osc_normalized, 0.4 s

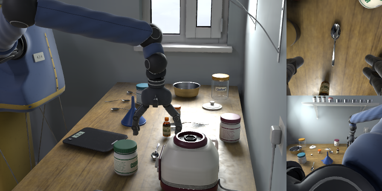R 842 -358 85, -3 9 -100, -99 -16 1, 133, tips 0 -79 177, 15 77 178, -15 77 178. Base. Camera 1187 -1564 618, -30 91 -30, 95 31 -2

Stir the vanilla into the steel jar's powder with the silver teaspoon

[-0.017, 0.027, -0.218, -0.124, -0.021, -0.004, -0.39, 0.000, 0.053, 0.003, 0.000, -0.095, 0.002, 0.000, -0.106, 0.002, 0.000, 0.000, 0.000]
